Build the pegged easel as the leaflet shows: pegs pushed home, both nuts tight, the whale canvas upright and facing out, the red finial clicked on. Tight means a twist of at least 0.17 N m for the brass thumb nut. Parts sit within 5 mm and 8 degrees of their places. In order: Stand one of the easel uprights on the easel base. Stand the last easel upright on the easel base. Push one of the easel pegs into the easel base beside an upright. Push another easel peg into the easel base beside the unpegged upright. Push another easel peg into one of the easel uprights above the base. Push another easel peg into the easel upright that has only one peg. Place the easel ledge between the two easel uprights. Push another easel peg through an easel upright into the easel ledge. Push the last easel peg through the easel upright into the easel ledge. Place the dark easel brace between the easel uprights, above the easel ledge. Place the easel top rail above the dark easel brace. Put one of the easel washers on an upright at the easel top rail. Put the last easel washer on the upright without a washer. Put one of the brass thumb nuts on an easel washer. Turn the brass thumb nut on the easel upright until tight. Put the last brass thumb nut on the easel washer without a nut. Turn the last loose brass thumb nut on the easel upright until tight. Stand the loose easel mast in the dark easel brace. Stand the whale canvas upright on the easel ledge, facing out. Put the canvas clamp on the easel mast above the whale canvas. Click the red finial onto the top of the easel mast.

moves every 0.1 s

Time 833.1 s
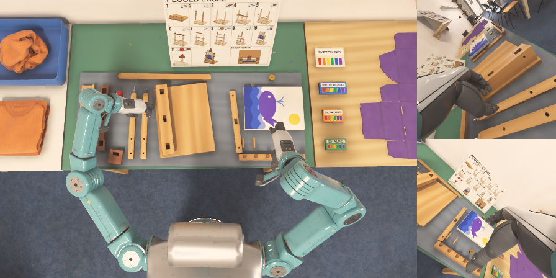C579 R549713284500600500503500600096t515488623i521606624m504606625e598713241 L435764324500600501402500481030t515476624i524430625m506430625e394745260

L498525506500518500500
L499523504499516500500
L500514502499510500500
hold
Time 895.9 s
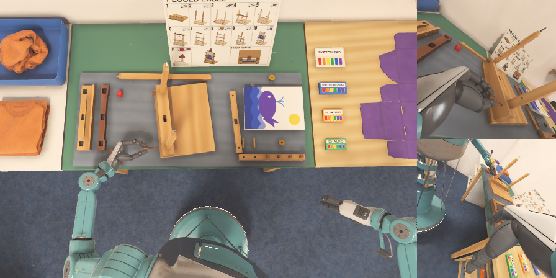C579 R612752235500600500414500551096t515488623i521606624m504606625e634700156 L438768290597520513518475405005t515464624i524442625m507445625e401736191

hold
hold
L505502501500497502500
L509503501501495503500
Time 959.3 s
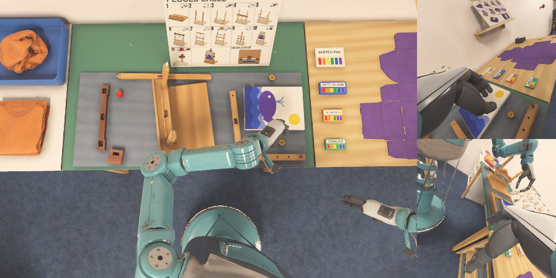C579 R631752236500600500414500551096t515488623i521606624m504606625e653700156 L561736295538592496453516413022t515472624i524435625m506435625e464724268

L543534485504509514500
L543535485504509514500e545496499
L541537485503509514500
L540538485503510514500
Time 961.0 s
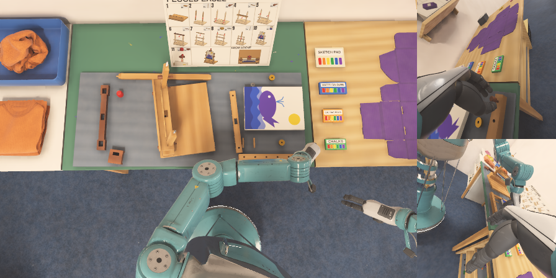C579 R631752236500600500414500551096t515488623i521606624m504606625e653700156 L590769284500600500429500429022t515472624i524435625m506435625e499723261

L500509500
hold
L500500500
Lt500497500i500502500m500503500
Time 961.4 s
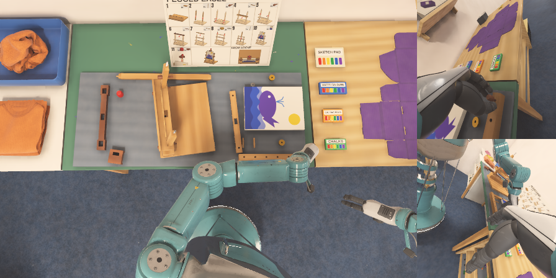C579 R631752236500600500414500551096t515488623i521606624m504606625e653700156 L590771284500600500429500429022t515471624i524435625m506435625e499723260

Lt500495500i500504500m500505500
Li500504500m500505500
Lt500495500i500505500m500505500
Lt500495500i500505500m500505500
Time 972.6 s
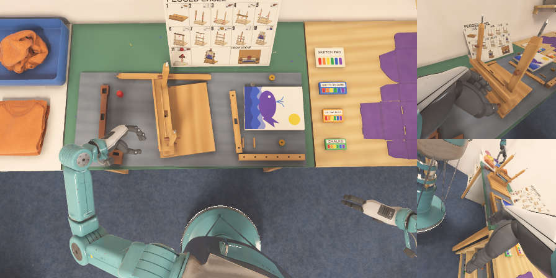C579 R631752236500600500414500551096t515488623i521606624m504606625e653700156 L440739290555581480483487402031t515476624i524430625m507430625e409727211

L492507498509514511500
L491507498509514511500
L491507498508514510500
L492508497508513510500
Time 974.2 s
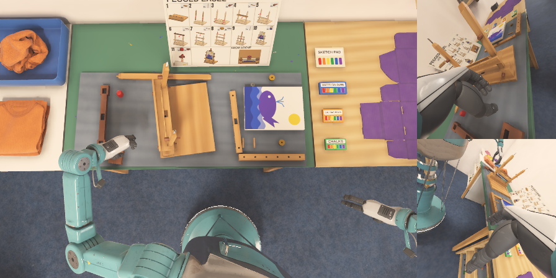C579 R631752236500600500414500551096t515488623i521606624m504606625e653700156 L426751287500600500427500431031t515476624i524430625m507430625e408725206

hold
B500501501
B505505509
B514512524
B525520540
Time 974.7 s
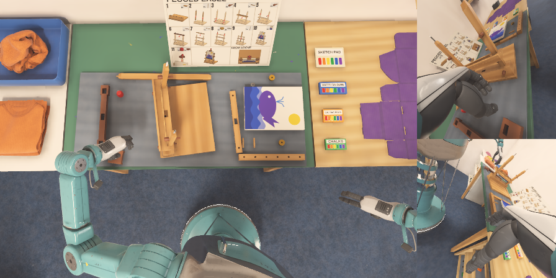C579 R628752242500600500413500549096t515488623i521606624m504606625e652700163 L421750287499600501430500429031t515476624i524430625m507430625e405725206

B533527554
B537532563
B539534568
B539534567
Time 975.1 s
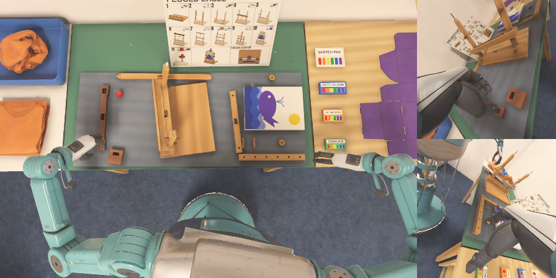C579 R606752280500600500405500532096t515488623i521606624m504606625e644700207 L394751287500600500444500417031t515476624i524430625m507430625e394725203

B536531561
B530526551
B522519538
B512510521
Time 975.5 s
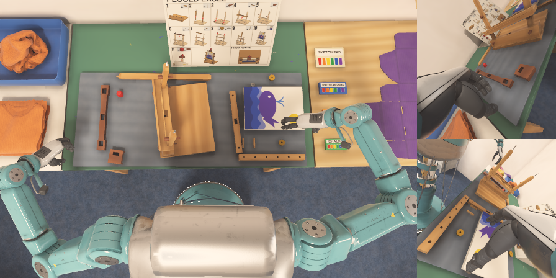C579 R581752310500600499401500516096t515488623i521606624m504606625e630700243 L371751283500600500458500409031t515476624i524430625m507430625e384725200

hold
hold
hold
hold
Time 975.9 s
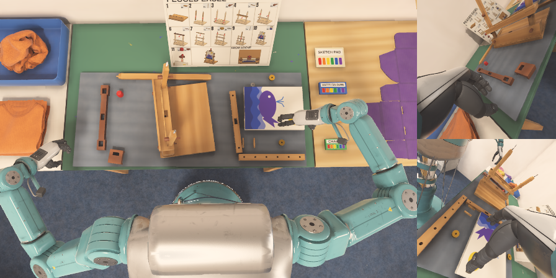C579 R580752310500600500401500515096t515488623i521606624m504606625e629700245 L370751281500600500459500409031t515476624i524430625m507430625e383725199

hold
hold
hold
L505490510500506502500
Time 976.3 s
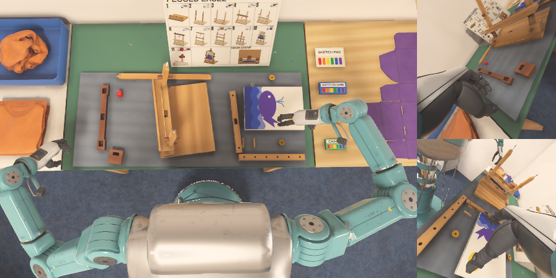C579 R579752311500600500401500515096t515488623i521606624m504606625e629700245 L370751282500600500459500409031t515476624i524430625m507430625e383725199

L511481521501512503500
L514476528501516503500
L515478531501517503500
L517486532501518502500
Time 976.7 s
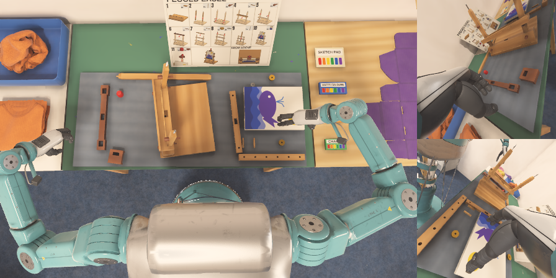C579 R579752311500600500401500515096t515488623i521606624m504606625e629700245 L375742292495600502441498419031t515476624i524430625m507430625e375718210

L518495532501519501500
L518505530500519501500
L517512527500518500500
L516518524500518500500
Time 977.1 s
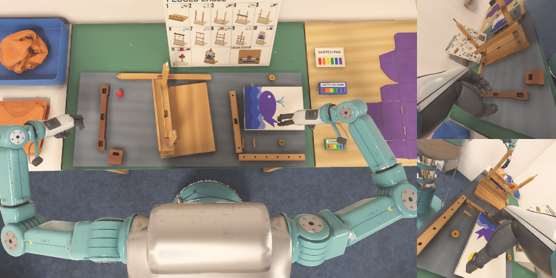C579 R579752311500600500401500515096t515488623i521606624m504606625e629700245 L382743305494600502421497438031t515476624i524430625m507430625e370709223

L515520521500518499500
L513523518500518499500
L511524516500518499500
L510526513499519499500
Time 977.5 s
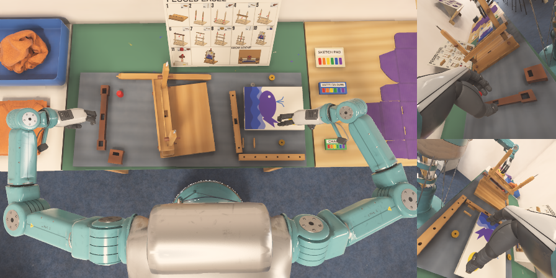C579 R579752311500600500401500515096t515488623i521606624m504606625e629700245 L388752312496600503408498461031t515476624i524430625m507430625e371710235

L509526511499519499500
L508527510499518499500
L507528508499517498500
L505530505498516499500
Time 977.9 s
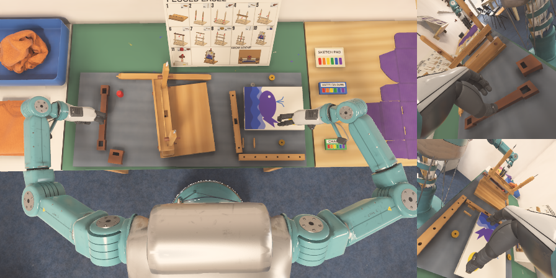C579 R579752311500600500401500515096t515488623i521606624m504606625e629700245 L391764317499600502401499486031t515476624i524430625m507430625e378717247

L503528504498514499500
L501517502499508500500
L500506501500503500500
hold
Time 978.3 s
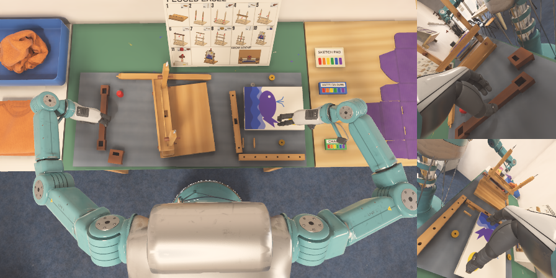C579 R579752311500600500401500515096t515488623i521606624m504606625e629700245 L392771317500600500400500500031t515476624i524430625m507430625e382719253

L500500500
hold
hold
L500510500
L500519501500499501500
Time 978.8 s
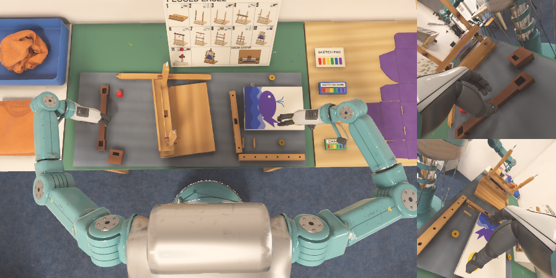C579 R579752311500600500401500515096t515488623i521606624m504606625e629700245 L392773318500600500400500500031t515476624i524430625m507430625e383719253

L501523501
L500519501
L500511500
L500504500
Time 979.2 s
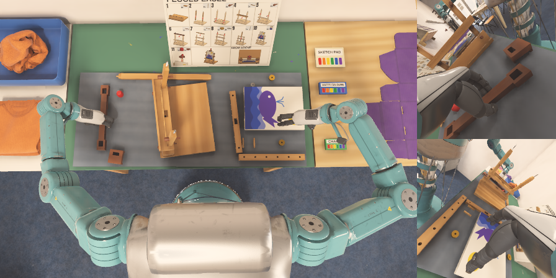C579 R579752311500600500401500515096t515488623i521606624m504606625e629700245 L392780318500600500400500499031t515476624i524430625m507430625e385721255

hold
Lt500497500i500501500m500502500
Lt500495500i500503500m500505500
hold
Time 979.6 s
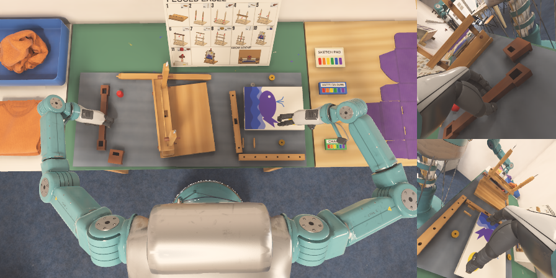C579 R579752311500600500401500515096t515488623i521606624m504606625e629700245 L392781318499600500400499499026t515473624i524432625m507433625e385721255

Lt500496500i500503500m500505500
Lt500496500i500504500m500505500
Lm500505500
Lt500501500i500504500m499499500
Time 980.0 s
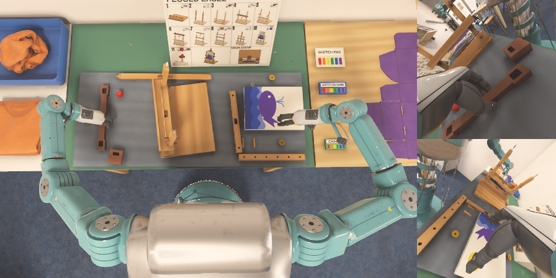C579 R579752311500600500401500515096t515488623i521606624m504606625e629700245 L392781318499600500400499499020t515471625i524435625m507436626e385721255

Li500504501
Lt500496499i499500500m499503499
Lt501488497i499502499m500507498
Lt501483495i499505497m500509497
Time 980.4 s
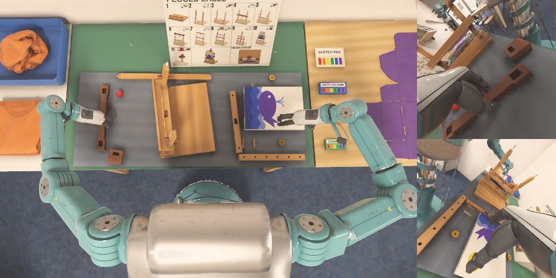C579 R579752311500600500401500515096t515488623i521606624m504606625e629700245 L392781318499600500400499499020t515471624i523436625m506437625e385721255

Lt501483495i500506498m500509497
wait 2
L501500500
Li499506498
L501500500
hold
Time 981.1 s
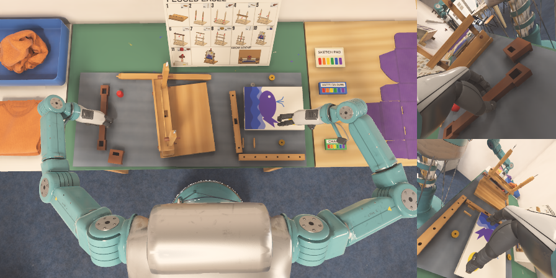C579 R579752311500600500401500515096t515488623i521606624m504606625e629700245 L392781318499600500400499499018t515470624i524437625m507437625e385722255

hold
hold
L501485499
L503469496501500499500
L508456490503501495500
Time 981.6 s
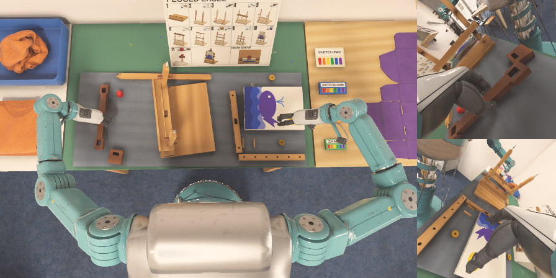C579 R579752311500600500401500515096t515488623i521606624m504606625e629700245 L393772317500600501400500499018t515470624i524437625m507437626e383720252

L513451485505502490500
L517449482507502487500
L520450480507502486500
L523451480506502487500
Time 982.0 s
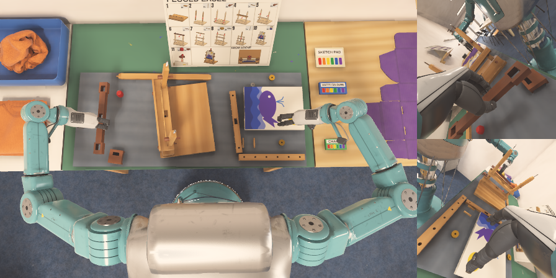C579 R579752311500600500401500515096t515488623i521606624m504606625e629700245 L402751309517598510402517503018t515470624i524437625m507437626e376717241

L525451481506501488500e489490476
L527452483505500490500
L528452483504500492500
L531453485503500494500
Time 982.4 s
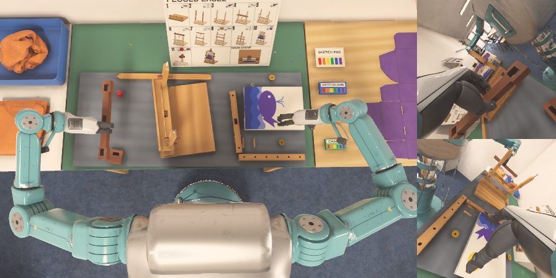C579 R579752311500600500401500515096t515488623i521606624m504606625e629700245 L412734303528595516404528504018t515470624i524437625m507437626e372713233

L532454486503500495500
L534455488
L536455490501499499500
L539456493499498502500
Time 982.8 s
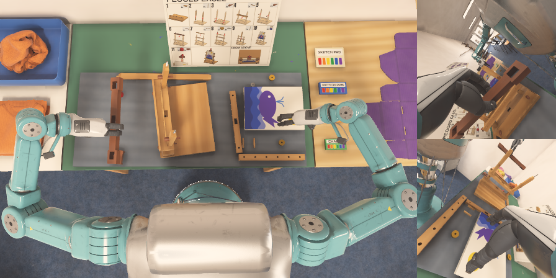C579 R579752311500600500401500515096t515488623i521606624m504606625e629700245 L426715298531593519405531504018t515470624i524437625m507437626e370708233

L540458496498498503500
L538463499498498504500e501479534
L536468502498498505500t502485496m499509496e510489544
L537471505498497506500e519493554
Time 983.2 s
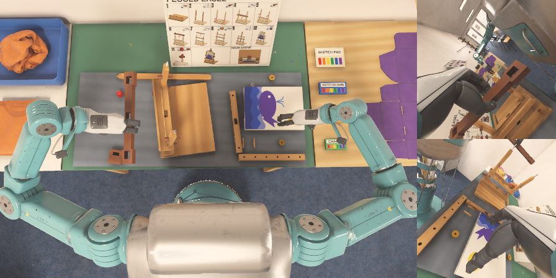C579 R579752311500600500401500515096t515488623i521606624m504606625e629700245 L442699297524596517403524501018t515470624i524437625m507437626e371700247

L542471510497497508500
L546473514495496511500
L549479521494496513500
L549489527494495514500
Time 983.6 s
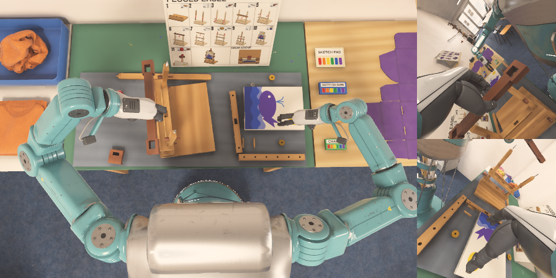C579 R579752311500600500401500515096t515488623i521606624m504606625e629700245 L462688304505599510400506494018t516470624i524437625m506437626e386692275

L543503531493495516500
L533515531493495516500
L519525524493495514500
L508526515495496511500
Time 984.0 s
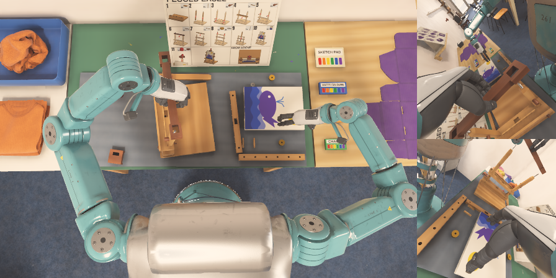C579 R579752311500600500401500515096t515488623i521606624m504606625e629700245 L473695314482598498402482487018t516470624i524437625m506437626e405685290

L501516507498498506500
hold
L500501500500500500500
hold
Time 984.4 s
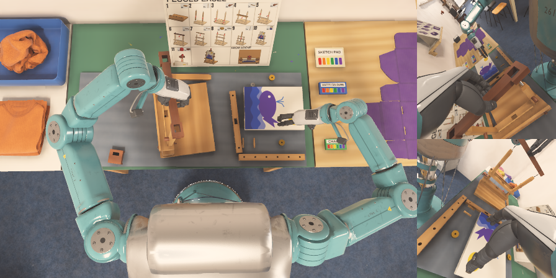C579 R579752311500600500401500515096t515488623i521606624m504606625e629700245 L473698315479598497403479487018t516470624i524437625m506438625e407685291

hold
Lt500485496m500509496
L499501501501501500500
L499505502503504501500
L499508502504505502500
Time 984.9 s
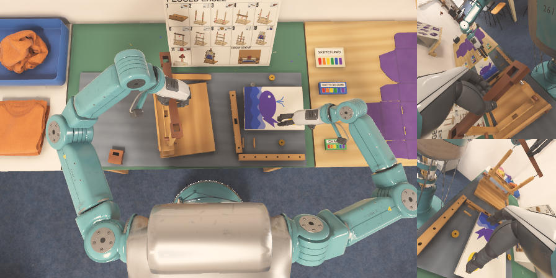C579 R579752311500600500401500515096t515488623i521606624m504606625e629700245 L473699315479598499403479489018t516470624i524437625m507438625e407686291

hold
L499505500
L497513499
L496520499
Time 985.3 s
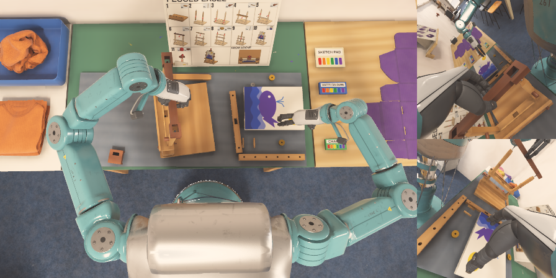C579 R579752311500600500401500515096t515488623i521606624m504606625e629700245 L472702316477597502403478491018t516470624i524437625m507438625e406688290

L496519499
L497516499500501500500
L497514500
L496515500
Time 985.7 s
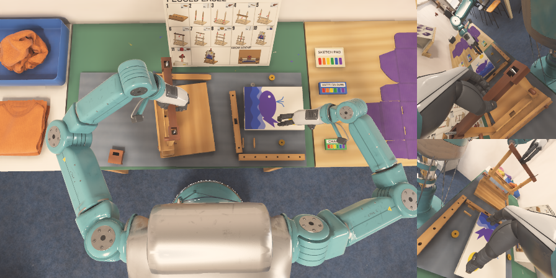C579 R579752311500600500401500515096t515488623i521606624m504606625e629700245 L471710315477597502403478491018t516470624i524437625m507438625e403692288

L495520499
L494527499
L494531499
L494530499
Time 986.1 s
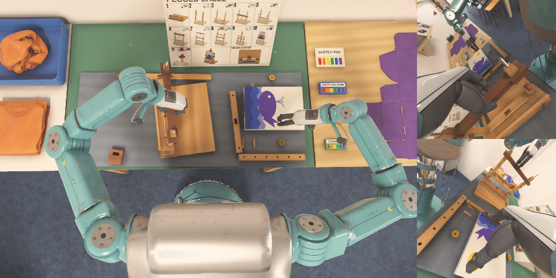C579 R579752311500600500401500515096t515488623i521606624m504606625e629700245 L469720315477597502403478491018t516470624i524437625m507438625e400698284

L494524499
L496517499
L498508500
L500503500
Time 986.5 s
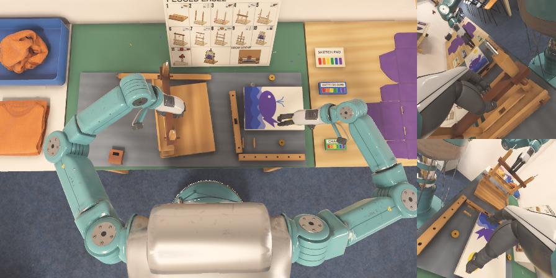C579 R579752311500600500401500515096t515488623i521606624m504606625e629700245 L467728315477597502403478491018t516470624i524437625m507438625e398702282

hold
hold
hold
Lt499485495i499505499
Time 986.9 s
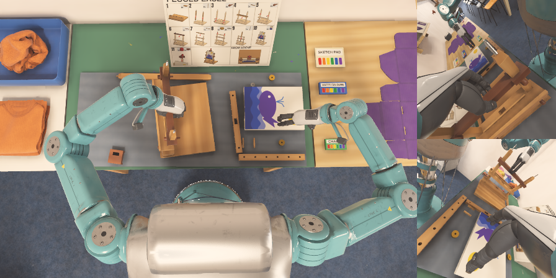C579 R579752311500600500401500515096t515488623i521606624m504606625e629700245 L467728315477597502403478491018t516470624i524437625m507438625e398702282

Ri501500500
Ri502500500m501500500
Rm502500500
Ri502500500
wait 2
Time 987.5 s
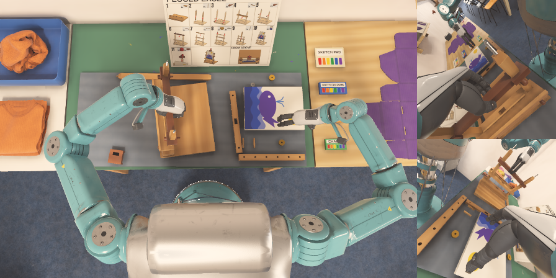C579 R579752311500600500401500515096t515488623i524605624m506606625e629700245 L467728315477597502403478491018t516470624i523437625m507438625e398702282

hold
Lt500487496
Lt500494499i500502500m500504499
Lt500501500i500499500m500499500
hold
Lt500501500i500498500m500498500
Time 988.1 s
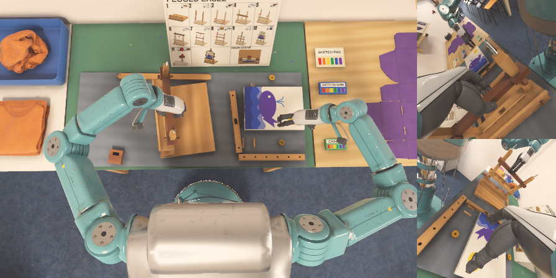C579 R579752311500600500401500515096t515488623i524605624m506606625e629700245 L467728315477597502403478491021t516472624i524435625m507436626e398702282

Lt500502500i500498500m500498500
Lt500504500i500496500m500496500
Lt500504500i500496500m500495500
hold
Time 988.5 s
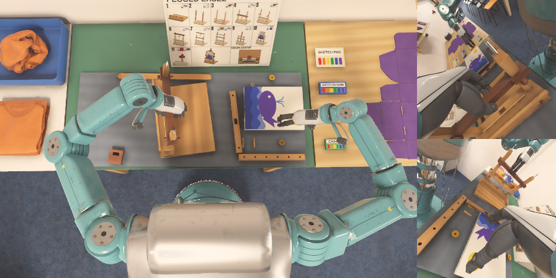C579 R579752311500600500401500515096t515488623i524605624m506606625e629700245 L467728315477597502403478491029t516475624i524431625m507431626e398702282

hold
Rt500501500i500497501m500499500 Lt500501500
R490503499500499500500t500506501i500490501m500493500 L502492500500499500500
R477506497501498500500t500511501i500486501m500488500 L504481500
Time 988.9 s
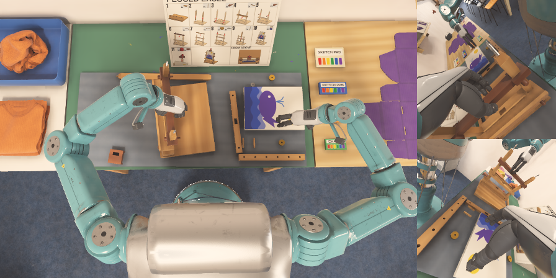C579 R577753311500600500401500514094t515492624i524598626m506602625e629700245 L467726315477597502403478490031t516476624i524430625m507430626e398702282

R464509496501496501500t500515501i500488500m500488500 L498472499501494498500
R455511495501495501500t500513500i500490499m500488500 L487468497502488496500i500499500
R451512495501494501500t500512500i500489500m500488500 L476468496502484495500
R450512495501493500500t500513500i500488500m500488500 L470470495502483494500
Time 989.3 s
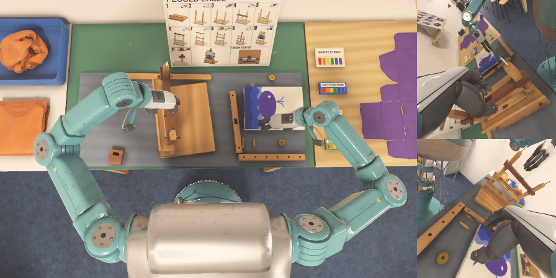C579 R558758309499600501400499507062t515508624i524584625m506587625e625707251 L461713314483598501405484473032t516476624i524430625m507430626e394697280

R451513496500493500500t500513500i500487500m500488500 L468473495502482495500
R451514497500493500500t500511500i500488500m501488500 L468476494501482495500e473486476
R453518497500493500500t500509500i500495500m501489500 L468477494501482496500
R455521498500493500500t500502500i500496500m500495500 L468477494502482496500
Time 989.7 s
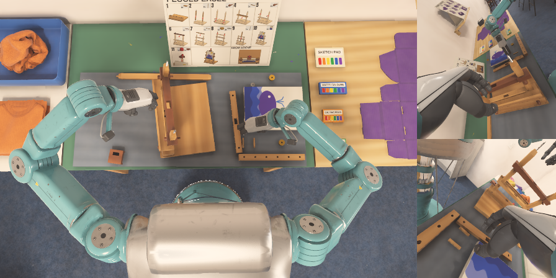C579 R538764307499600501400499496036t515521624i524572625m507572625e614717260 L448703311489599500414491449032t516476624i524429625m507430626e382691270

R463523498500494500500t500502500m500497500 L469478494501482496500
R474522499500495499500 L469479494501482497500
R486516499500497500500t500507499i500496500m500495499 L470480494501482497500
R495507500500498500500t500502500i500500501m500499500 L471480493501482497500
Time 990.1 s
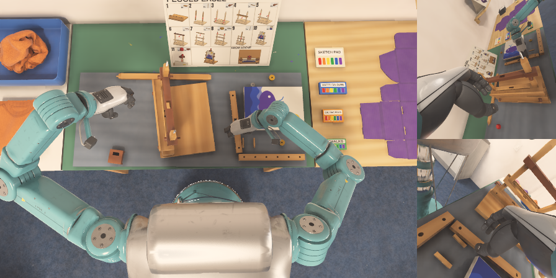C579 R529772307500600500400500490030t515524624i524569625m507569625e605723265 L435694309495600500430496428032t516476624i524429625m507430626e374687260

Ri500501500 L472480493501482497500
R500500500500500500500 L472481493501482497500
R500500500 L474482494500482497500
L477483494500483498500
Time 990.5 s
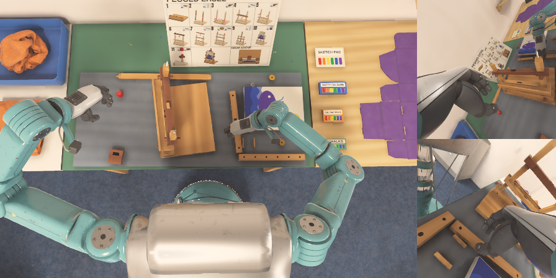C579 R528772307500600500401500490032t515523624i524570625m507570625e605724265 L426687306499600500448500414032t516476624i524429625m507430626e369682250

L485488496500488499500
L493496498
hold
L500500500500500500500
L501500500
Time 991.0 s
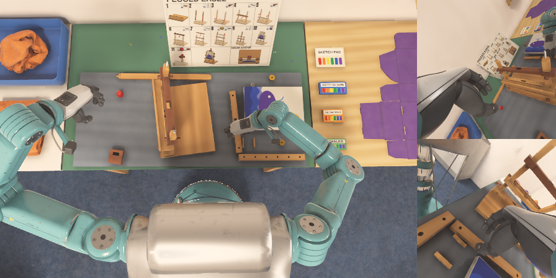C579 R529772307500600500401500490032t515523624i524571625m507570625e605724265 L422684305500600500458500409032t516476624i524429625m507430626e368681247

hold
R500503500
R501511500
R501519500
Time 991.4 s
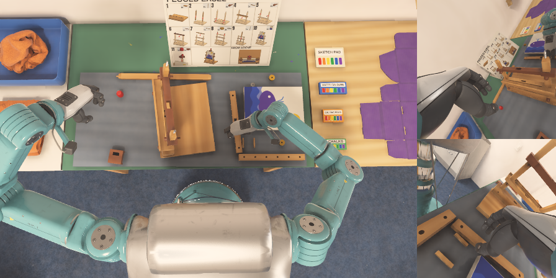C579 R529775307500600500401500490032t515523624i524571625m507570625e605724265 L422684305500600500458500409032t516476624i524429625m507430626e368681247

R501521500
R500518499
R500510499
R500503500
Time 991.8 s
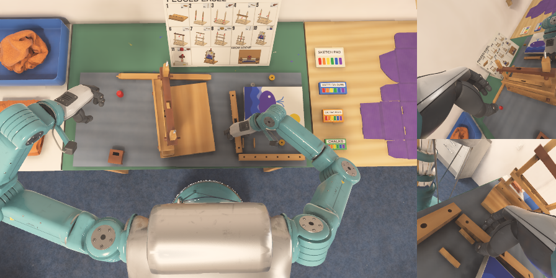C579 R529781307500600500401500490032t515523624i524571625m507570625e603727264 L422684305500600500458500409032t516476624i524429625m507430626e368681247

hold
Rt500504500i500496500m500496500
Rt500505500i500495500m500495500
Rt500505500i500495500m500495500
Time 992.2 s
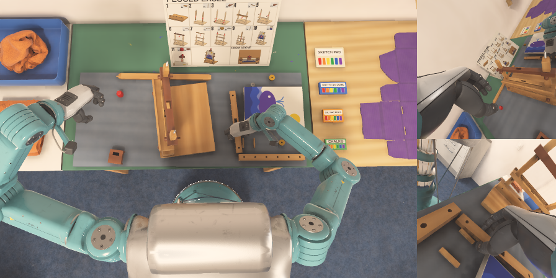C579 R529781307500600500401500490026t515526624i524568625m507567625e603727264 L422684305500600500458500409032t516476624i524429625m507430626e368681247

Rt500505500i500495500m500495500
Rt500504500i500495500m500495500
Rt500499500i500497500m500499500
Rt500505498i499498499m500498498
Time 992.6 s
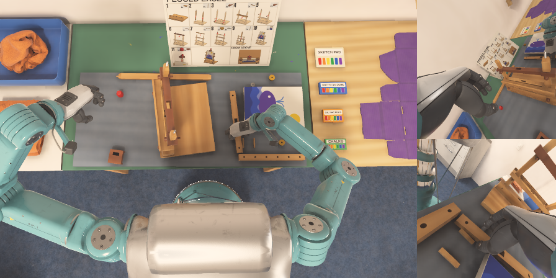C579 R529781307500600500401500490021t515528625i524564626m507564626e603727264 L422684305500600500458500409032t516476624i524429625m507430626e368681247

Rt501512496i499496498m499495497
Rt501518495i499494498m499493497
Rt501516496
Ri499493498
